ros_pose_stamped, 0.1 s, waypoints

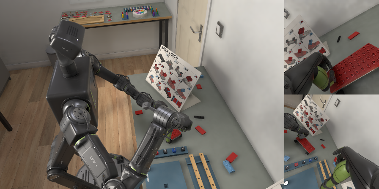R 444 -268 325, 0 1 -100, 77 64 1, 72, tips 15 -12 123, 16 105 124, 6 44 75, -10 40 66, -22 39 59. L 454 55 58, 7 0 -100, -91 -42 -6, 0, tips 18 -37 106, 18 -57 108, 6 -44 75, -10 -40 66, -21 -39 60. Base. Camera 260 -811 1061, 7 73 -68, 99 -14 -5
right_pose: {position: {x: 0.4440, y: -0.2677, z: 0.3251}, orientation: {x: -0.424, y: -0.906, z: -0.004, w: 0.002}}
right_gripper: {position: 0.0718}
right_thumb: {thumb_x: 0.0152, thumb_y: -0.0123, thumb_z: 0.1229}
right_index: {index_x: 0.0157, index_y: 0.1054, index_z: 0.1238}
right_middle: {middle_x: 0.0059, middle_y: 0.0436, middle_z: 0.0748}
right_ring: {ring_x: -0.0099, ring_y: 0.0402, ring_z: 0.0657}
right_little: {little_x: -0.0215, little_y: 0.0392, little_z: 0.0594}
left_pose: {position: {x: 0.4544, y: 0.0547, z: 0.0577}, orientation: {x: -0.841, y: 0.540, z: -0.028, w: 0.017}}
left_gripper: {position: 0.0000}
left_thumb: {thumb_x: 0.0176, thumb_y: -0.0375, thumb_z: 0.1064}
left_index: {index_x: 0.0184, index_y: -0.0570, index_z: 0.1081}
left_middle: {middle_x: 0.0058, middle_y: -0.0438, middle_z: 0.0747}
left_ring: {ring_x: -0.0103, ring_y: -0.0399, ring_z: 0.0660}
left_little: {little_x: -0.0212, little_y: -0.0388, little_z: 0.0595}
base: {forward: 0.0000, left: 0.0000, turn_left: 0.000}

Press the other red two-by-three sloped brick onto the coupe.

right_pose: {position: {x: 0.4452, y: -0.2640, z: 0.3243}, orientation: {x: -0.424, y: -0.906, z: -0.003, w: 0.002}}
right_gripper: {position: 0.0682}
right_thumb: {thumb_x: 0.0151, thumb_y: -0.0074, thumb_z: 0.1241}
right_index: {index_x: 0.0151, index_y: 0.1005, index_z: 0.1247}
right_middle: {middle_x: 0.0058, middle_y: 0.0431, middle_z: 0.0752}
right_ring: {ring_x: -0.0099, ring_y: 0.0403, ring_z: 0.0658}
right_little: {little_x: -0.0208, little_y: 0.0391, little_z: 0.0595}
left_pose: {position: {x: 0.4538, y: 0.0550, z: 0.0546}, orientation: {x: -0.841, y: 0.540, z: -0.026, w: 0.018}}
left_gripper: {position: 0.0005}
left_thumb: {thumb_x: 0.0170, thumb_y: -0.0359, thumb_z: 0.1087}
left_index: {index_x: 0.0179, index_y: -0.0575, index_z: 0.1096}
left_middle: {middle_x: 0.0057, middle_y: -0.0439, middle_z: 0.0748}
left_ring: {ring_x: -0.0104, ring_y: -0.0400, ring_z: 0.0662}
left_little: {little_x: -0.0207, little_y: -0.0389, little_z: 0.0593}
base: {forward: 0.0002, left: 0.0000, turn_left: 0.000}
